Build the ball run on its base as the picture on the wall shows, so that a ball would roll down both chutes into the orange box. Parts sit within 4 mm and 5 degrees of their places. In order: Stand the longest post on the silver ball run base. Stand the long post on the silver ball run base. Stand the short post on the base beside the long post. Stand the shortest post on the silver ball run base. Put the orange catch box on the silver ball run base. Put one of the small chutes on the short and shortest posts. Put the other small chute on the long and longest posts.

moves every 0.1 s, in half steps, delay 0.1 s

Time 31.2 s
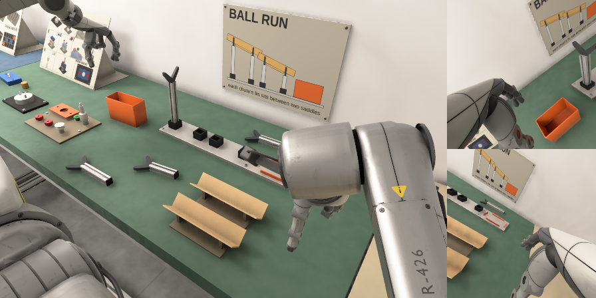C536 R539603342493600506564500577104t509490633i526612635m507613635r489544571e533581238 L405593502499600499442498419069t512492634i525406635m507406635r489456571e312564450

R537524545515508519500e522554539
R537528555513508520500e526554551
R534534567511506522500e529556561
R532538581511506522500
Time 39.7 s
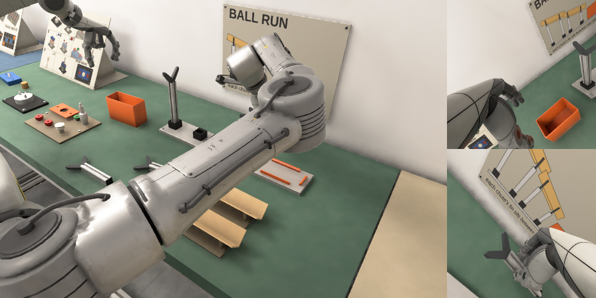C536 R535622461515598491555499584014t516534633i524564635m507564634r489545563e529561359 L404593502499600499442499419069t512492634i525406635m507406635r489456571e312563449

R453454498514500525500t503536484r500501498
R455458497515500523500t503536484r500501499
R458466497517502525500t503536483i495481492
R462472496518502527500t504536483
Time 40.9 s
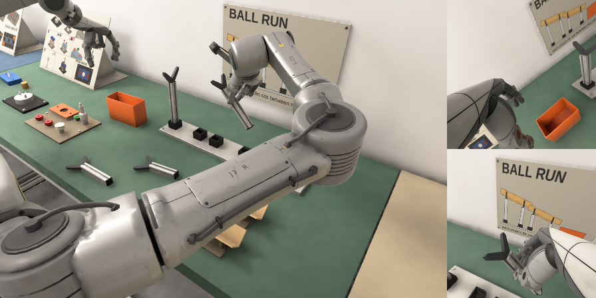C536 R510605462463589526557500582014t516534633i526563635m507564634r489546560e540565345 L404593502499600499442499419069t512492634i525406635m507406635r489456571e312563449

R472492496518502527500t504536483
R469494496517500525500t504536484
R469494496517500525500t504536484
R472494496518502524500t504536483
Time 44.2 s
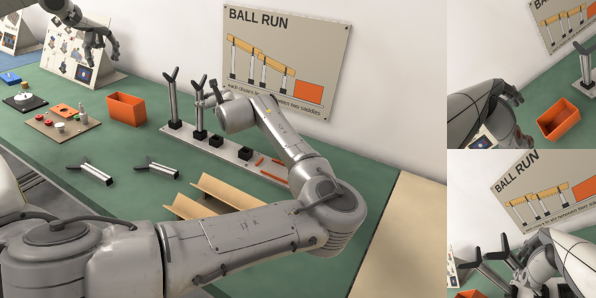C536 R487610464426537556561503579014t516534633i526563635m505564634r489546560e543595336 L404593502499600499442499419069t512492634i525406635m507406635r489456571e312563449

Rt503536484
R500500497t503536484
R500504497t503536484
R500508497t503536483
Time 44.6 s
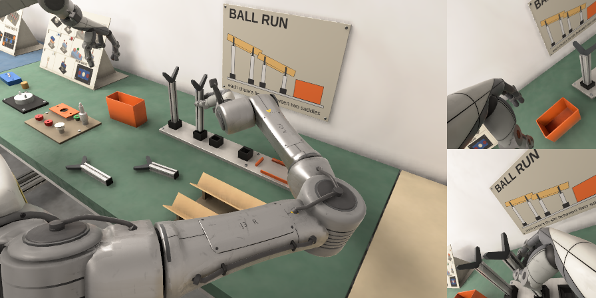C536 R487610464426537556561503579014t516534633i525563635m505564634r489546560e543595336 L404593502499600499442499419069t512492634i525406635m507406635r489456571e312563449

R499508498t503536483
R500508497t503536484
R499506496t503536484
R499504496t503536484
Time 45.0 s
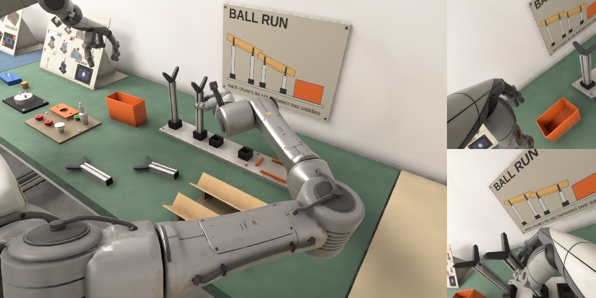C536 R487612465426537556561503579014t516534633i525563635m505564634r489546560e543597337 L404593502499600499442499419069t512492634i525406635m507406635r489456571e312563449

Rt503536484
R500498497t502536484
Rt502536484
Rt502536484
R498502494503498498500t502536484
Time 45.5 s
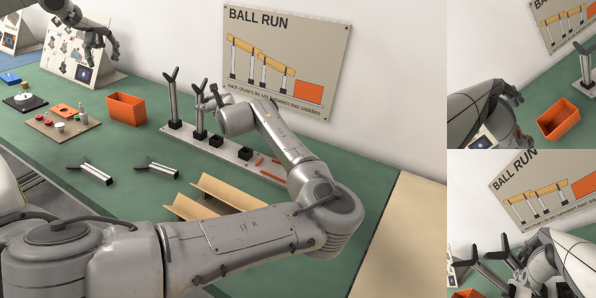C536 R488613465426537556561503579014t516534633i525563635m505564634r489546560e543597336 L404593502499600499442499419069t512492634i525406635m507406635r489456571e312563449

R497506492505498496500t502536484
R497508492t502536484
R498506494t502536484
R499506496t502536484
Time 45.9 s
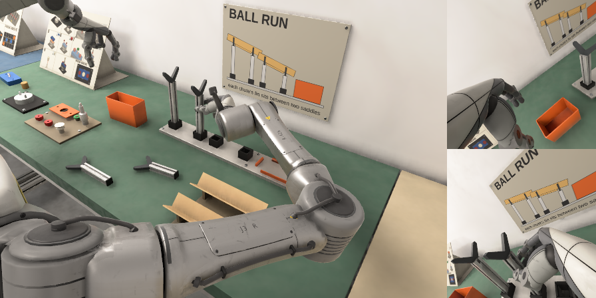C536 R487614464426537556560501580014t516534633i525563635m505564634r489546560e543598336 L404593502499600499442499419069t512492634i525406635m507406635r489456571e312563449

R500508497t502536484
R499508496t502536484
R499508496t501536484
R498508497t501536484
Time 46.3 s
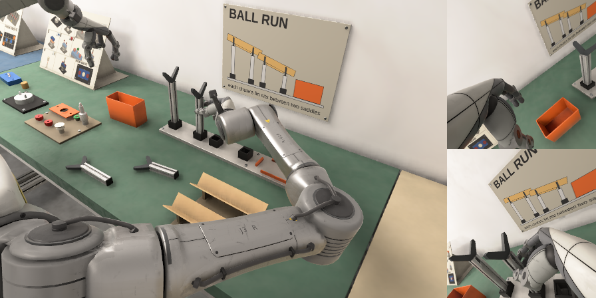C536 R487616464426537556560501580014t516534633i525563635m505564634r489546560e543600336 L404593502499600499442499419069t512492634i525406635m507406635r489456571e312563449

R499508498t501536484
Rt501536484
Rt501536484
Rt501536484
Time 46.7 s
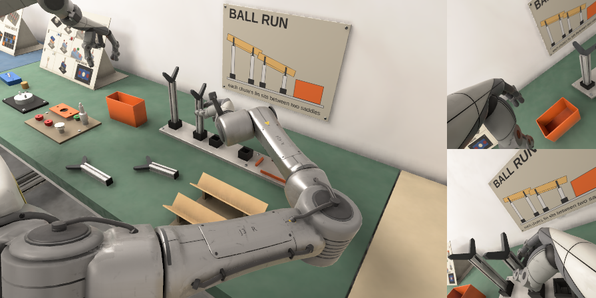C536 R487617464426537556560500580014t516534633i525563635m506564634r489546560e543600336 L404592502499600499442499419069t512492634i525406635m507406635r489456571e312563449

Rt501536484
Rt500527490i498485494m500487494
R500500497t500510497i499495498m500495498
R500496497t500499500i499500500m499500500
Ri499501500m500501500
R499496496502500499500i500501500
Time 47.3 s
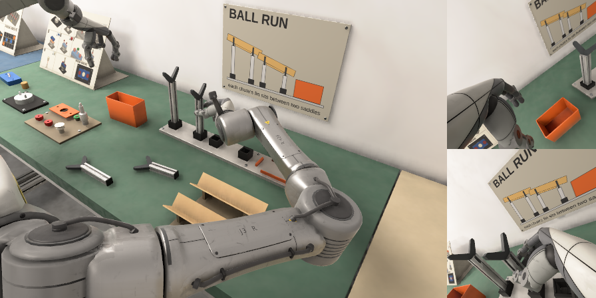C536 R487617464426537556560501580017t515531634i525564635m505565634r489546560e543600336 L404593502499600499442499419069t512492634i525406635m507406635r489456571e312564449

R499498496t500500499i500501500m500501500
R504496495t500498500i500503500m500503500
R521488481t499495500i500509500m500508500r500499503
R543476467t499492500i500511500m501511500r500498506
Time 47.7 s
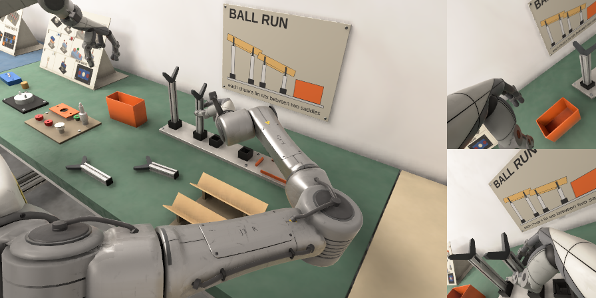C536 R488617464426537556560500580021t515530633i525567635m505567635r489546561e543600335 L404593502499600499442499419069t512492634i525406635m507406635r489456571e312564449

R554470456t498491500i500512500m501512500r500497507
R553472454t499492500i500509500m501510501r500499506
R534482469r500499505
Rr500500503
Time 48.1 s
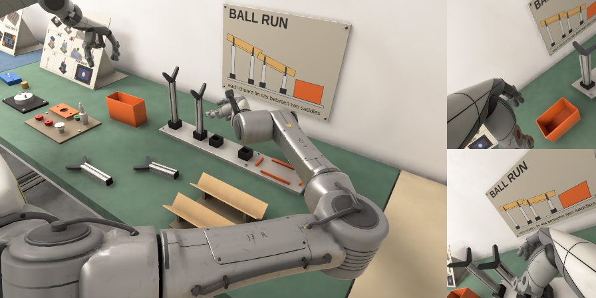C536 R499611455426537556561500579045t514520634i525581635m507581635r489544569e547594326 L404592502499600499442499419069t512492634i525406635m507406635r489456571e312563449

hold
Rr500500501
hold
R499498496
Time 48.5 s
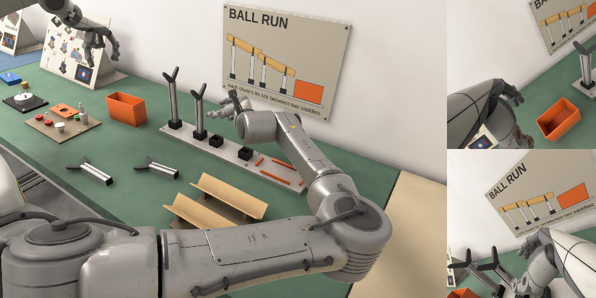C536 R499611455426537556560500580048t513518634i525582635m507583636r489543571e548594324 L404593502499600499442499419069t512492634i525406635m507406635r489456571e312564449

hold
hold
R489490486496500495500
R478484474492498489500
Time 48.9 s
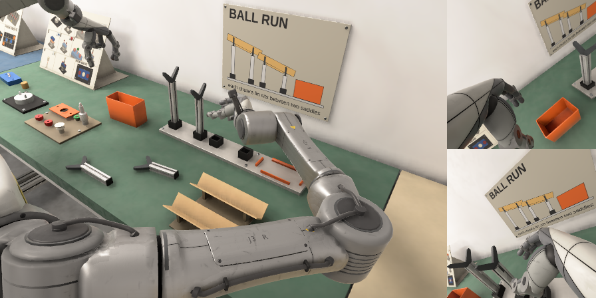C536 R499611455426537556560500580048t513518634i525582635m507583636r489543571e548594324 L404593502499600499442499419069t512492634i525406635m507406635r489456571e312564449

R473478468489498486500
R470480465488500484500
R471480462488500481500
R468482461485498481500
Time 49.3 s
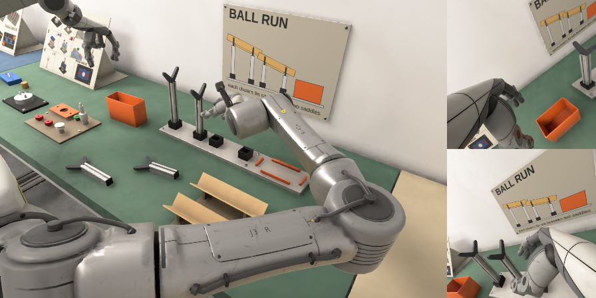C536 R494608449430549553560500580048t513518634i525582635m507583636r489543571e549586323 L404593502499600499442499419069t512492634i525406635m507406635r489456571e312563449

R465480461484498479500
R463480458484498479500
R463482455483498478500e496444508
R463486455482498476500
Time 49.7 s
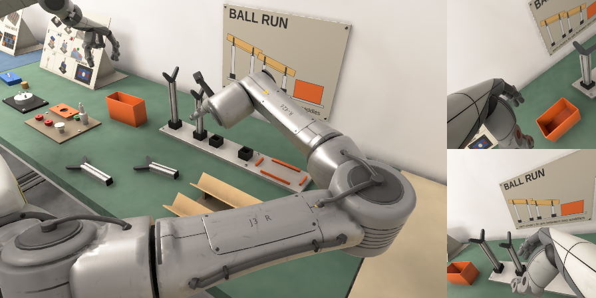C536 R487605440438563546560500580048t513518634i525582635m507583636r489543571e549577323 L404593502499600499442499419069t512492634i525406635m507406635r489456571e312564449

R463488458482498473500
R460490458482498473500
R455494464481498475500
R447500470479498473500
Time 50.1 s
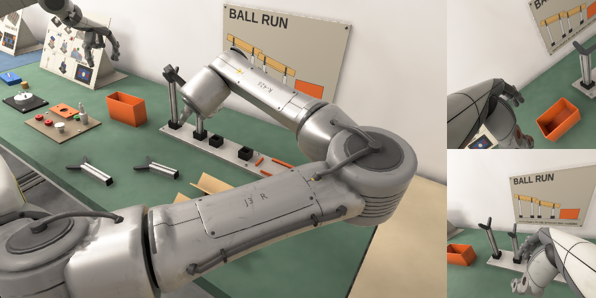C536 R480604432451579537559499581048t513518634i525582635m507583636r489543571e547566326 L404593502499600499442498419069t512492634i525406635m507406635r489456571e312563449

R439504476478498471500
R431506479478498471500
R425508484478498471500
R420508491480498470500
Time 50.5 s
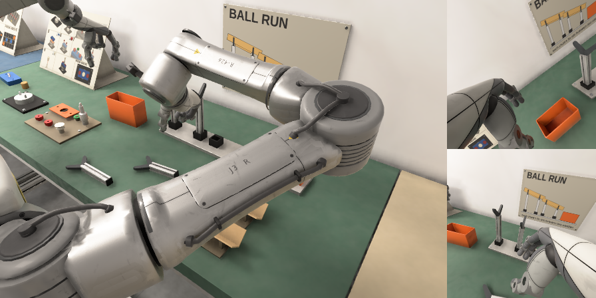C536 R468606427467591525558499581048t513518634i525582635m507583636r489543571e540556339 L404593502499600499442499419069t512492634i525406635m507406635r489456571e312563449

R415512497481498472500
R410514498479500473500
R412518500479500473500
R414520500481498472500
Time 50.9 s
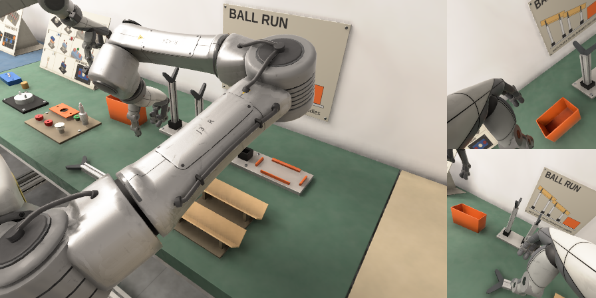C536 R451609426486598511558500581048t513518634i525582635m507583636r489543571e523547360 L404593502499600499442498419069t512492634i525406635m507406635r489456571e312563449

R417520500482498473500
R422520499482500473500
R423524498483500475500
R426526496483498478500e386496549
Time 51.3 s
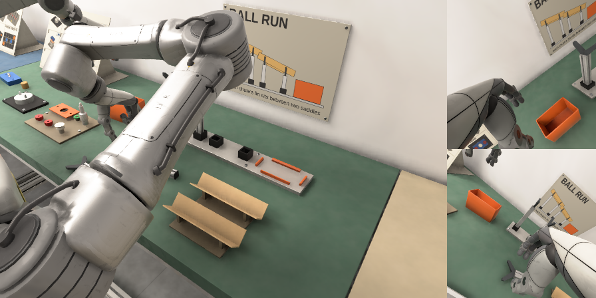C536 R435614426505600497558499582048t513518634i525582635m507583636r489543571e500542377 L404593502499600499442498419069t512492634i525406635m507406635r489456571e312563449

R432524494484498479500e386482532
R438522492487498480500e390482524
R444526490489498483500
R449534489490500487500
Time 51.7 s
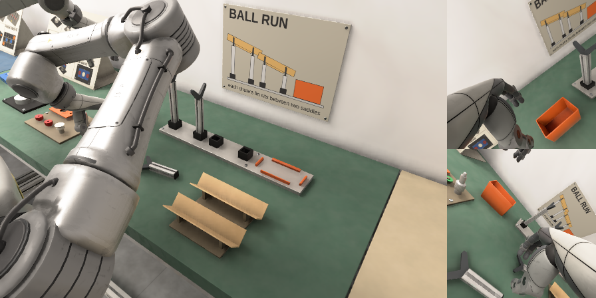C536 R422619425520597486557500582048t513518634i525582635m507583636r489543571e476539385 L404593502499600499442499419069t512492634i525406635m507406635r489456571e313564449

R454540490493500490500
R457542493494500492500e444544522
R460540490497498492500e456558521
R466534491497498492500e465562520
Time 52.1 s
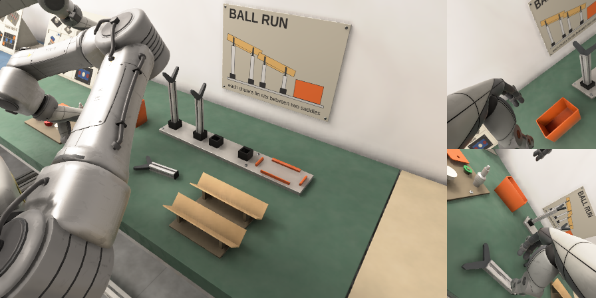C536 R412627423527594480557501582048t513518634i525582635m507583636r489543571e462545389 L404593502499600499442499419069t512492634i525406635m507406635r489456571e313563450

R480520493
R492506496
hold
hold
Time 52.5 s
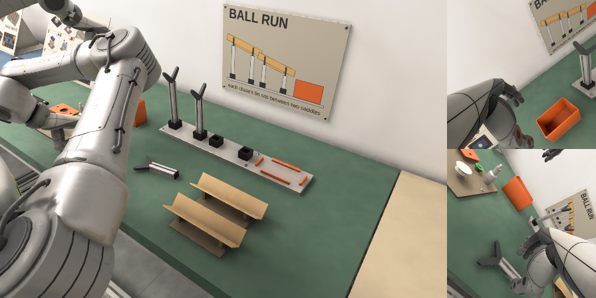C536 R409631422530593479556500583048t513518634i525582635m507583636r489543571e457553392 L404593502499600499442499419069t512492634i525406635m507406635r489456571e313564450

hold
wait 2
R502498499
hold
hold
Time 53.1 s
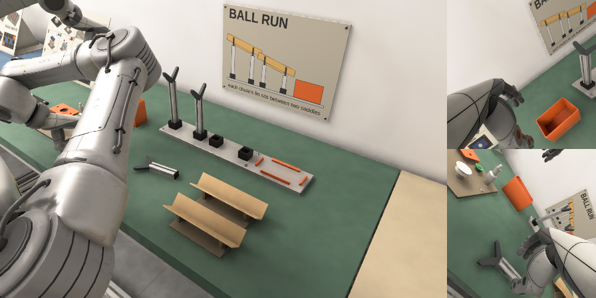C536 R409631423530593480556500583048t513518634i525582635m507583636r489543571e457553392 L404593502499600499442499419069t512492634i525406635m507406635r489456571e313564449

hold
R500508497
R500522497
R503532498
R503536498500502500500
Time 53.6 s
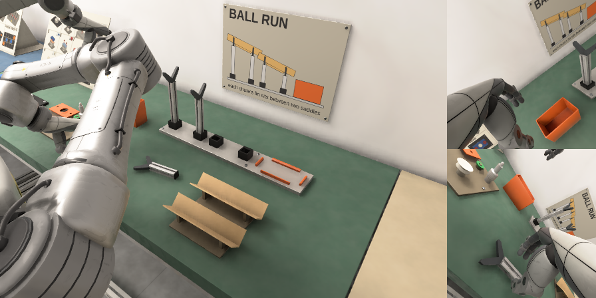C536 R409634423530593480556500583048t513518634i525582635m507583636r489543571e457554392 L404593502499600499442499419069t512492634i525406635m507406635r489456571e313564449

R502536496
R500530497
R500516497
hold
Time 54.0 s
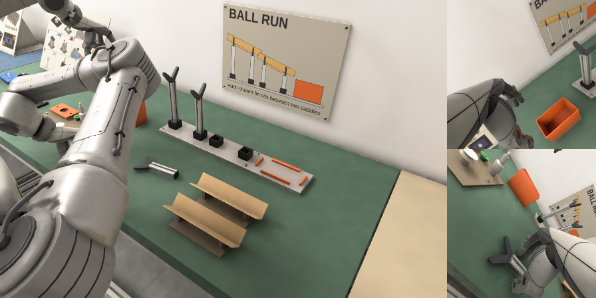C536 R409641423530593479557500582048t513518634i525582635m507583636r489543571e456559393 L404593502499600499442499419069t512492634i525406635m507406635r489456571e313564450

Ri501501500
hold
R500500497t500501501i501499500m500498500
R499502498t501505501i500495500m500495500
R496502498m500495500
Rt501505500m500495500
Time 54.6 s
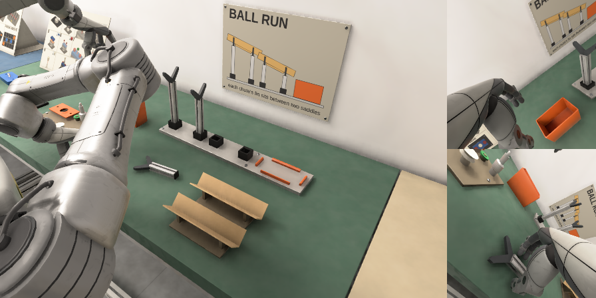C536 R409641423530593480557500582046t513520634i525582635m507581636r489543571e456559393 L404593502499600499442499419069t512492634i525406635m507406635r489456571e313564449

Rt501505500i501495500m500495500
Rt501505500m500495500
Rt501505500i501495500m500495500
Rt501505500i500495500m500495500
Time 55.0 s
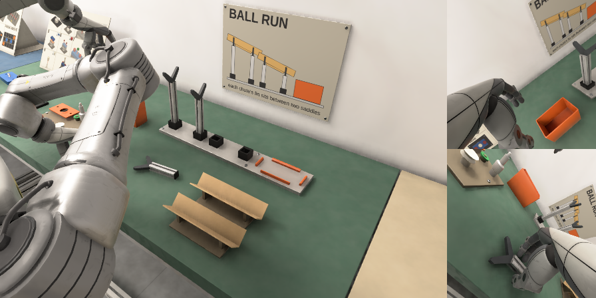C536 R409641423530593480557499582034t515526634i525578635m507574636r489543571e455559393 L404593502499600499442499419069t512492634i525406635m507406635r489456571e313564450

Rt501505500i500495500m500495500
Rt501505500i500494500m500494500
Rt501504500i500494500m500494500
Rt501505500i500493500m500494500
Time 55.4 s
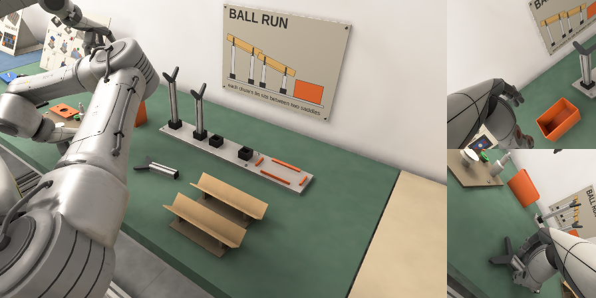C536 R409641423530593480557499582024t515532635i525576636m507568636r489543571e455559393 L404593502499600499442499419069t512492634i525406635m507406635r489456571e313564449

Rt500500499i501493499m500500499
Rt500500499i501492499
Ri500493499
R501500494i500495500
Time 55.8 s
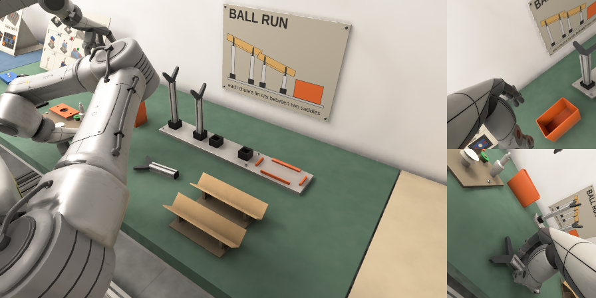C536 R409641423530593480557499582020t516532634i526569635m507567636r489543571e455559393 L404593502499600499442499419069t512492634i525406635m507406635r489456571e313564449

R501482494t500499500i500495500
R499464496t501508498i500497499m500497499
R500452497500500503500t502523493i498492497m499490496r500500497
R502452499501500504500t503525491i498492496m499489495
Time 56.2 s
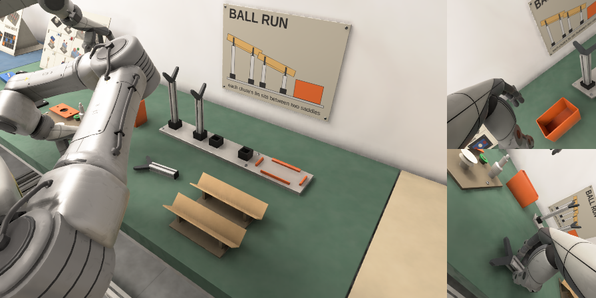C536 R409638423530593480557500582018t515532634i526564636m507567635r489543571e456557393 L404593502499600499442499419069t512492634i525406635m507406635r489456571e313564449

R510456497505500506500t502525491i498489496m499488495r500500497e524466492
R520458497508500511500t502526490i497484494m500488495r500500497e536458488
R538458496511500514500t503529488i497482493m500486494r500500497
R554460494509500516500t503532485i497480492m500485492r500500497e583480484
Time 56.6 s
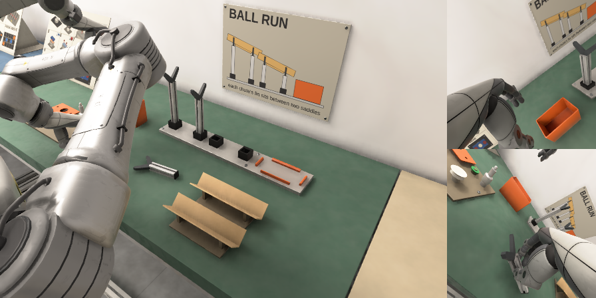C536 R410629423525595483557500582013t516536633i526566635m506565635r489543568e461549391 L404593502499600499442499419069t512492634i525406635m507406635r489456571e313563449

R571462494511500517500t503534484i497479491m499484491r500501497
R585464496512502516500t503533484r500501497
R594466494512502516500t503533484m499483491r500501497
R599466495512500519500t503533484
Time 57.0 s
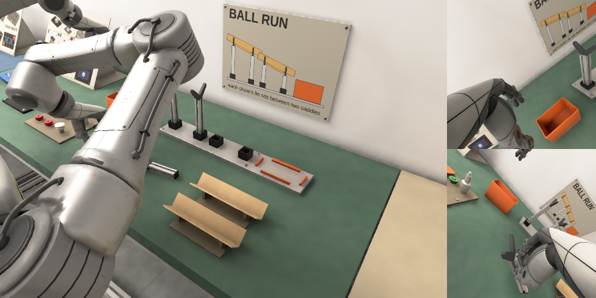C536 R424622423514599491557500582012t516537633i526566635m506565635r489544564e481544385 L404593502499600499442499419069t512492634i525406635m507406635r489456571e313563449

R603470497512500519500t503533484r500501498
R606474500513502517500t503533484
R597476502515502519500t503533485r500502499
R589478505515500519500t503533485
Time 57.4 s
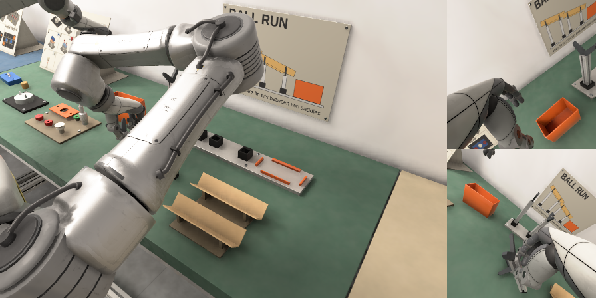C536 R444616423501600500557500582012t516537633i527566635m507565635r489545561e507543372 L404593502499600499442499419069t512492634i525406635m507406635r489456571e312563449

R582482505515500523500t503533485
R576484507517502525500t503533484
R572486505521502527500t503533485
R568486503521500527500t503533485
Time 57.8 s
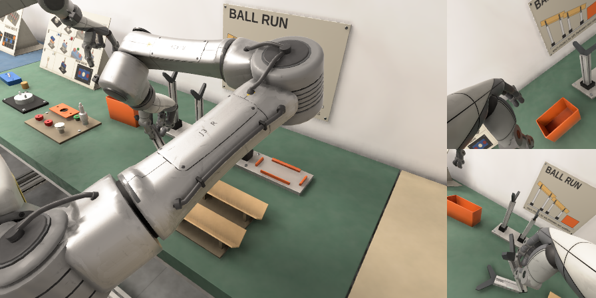C536 R461612425484598511558500582012t516537633i527566635m507565635r489547560e528547355 L404593502499600499442499419069t512492634i525406635m507406635r489456571e312563449

R567488502521500527500t503532485
R567490502521502527500t502532485
R564492504519502528500t502532485
R560492507518500527500t502532485
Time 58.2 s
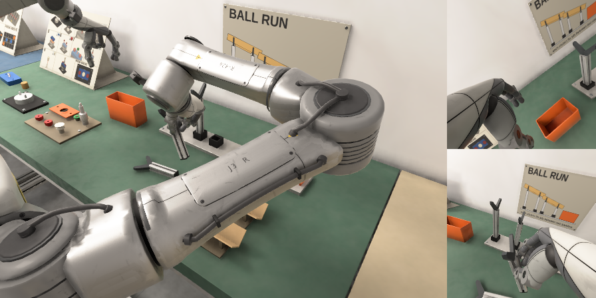C536 R474610427466591525558499581012t516537633i527566635m507565635r489547560e542556336 L404593502499600499442499419069t512492634i525406635m507406635r489456571e312563449

R557494509519500525500t502532485
R554494512519500525500t502532485
R551496514519502525500t502532485
R546496518519502525500t502532485
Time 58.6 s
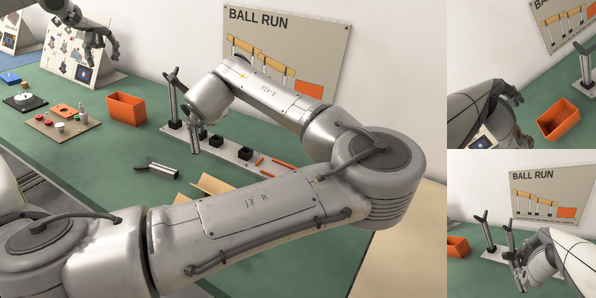C536 R485608429451579536558499581012t516537633i527566635m507565635r489547560e549565321 L404593502499600499442499419069t512492634i525406635m507406635r489456571e312563449

R543500523518500524500t502532485
R541500527515500523500t502532485i495479491
R536502528515502523500t502532485
R530504530517502522500t502532485
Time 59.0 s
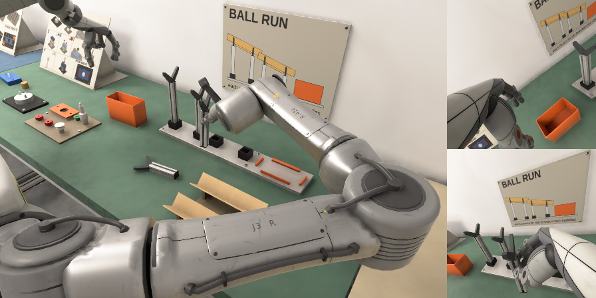C536 R494607435439565545558499581012t516537633i526566635m507565635r489547560e551573315 L404593502499600499442499419069t512492634i525406635m507406635r489456571e312563449

R524508535516502521500t502532485
R517512542515500519500t502532485
R512516546513500517500t502532485
R508518547512502516500t501532485
